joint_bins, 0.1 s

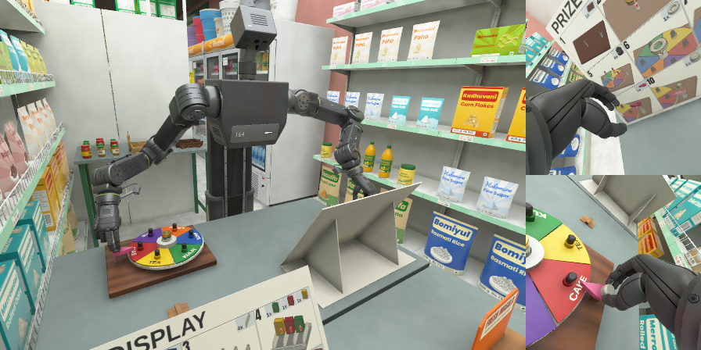R joints -50 12 54 120 62 -58 -30, 181 -488 84, 0 0 -100, 98 -17 0, 16, tips 12 24 105, 20 52 106, 6 53 106, -8 35 49, -18 34 44. L joints 4 80 -41 133 17 -62 84, 378 320 122, 0 0 -100, -97 -26 0, 31, tips 13 -17 105, 20 -61 106, 6 -61 106, -9 -34 56, -18 -33 50. Torso joints 837. Base. Camera 970 -470 540, -81 49 -32, 50 86 3

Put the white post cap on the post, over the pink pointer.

128 128 128 128 128 128 128 3 128 128 128 128 128 128 128 128 128 128 128 128 128 128 128 128 128 128 128 128 128 128 98 128 128 128 128 128 128 128 128 128 128 128 128 128 128 128 128 128 128 128
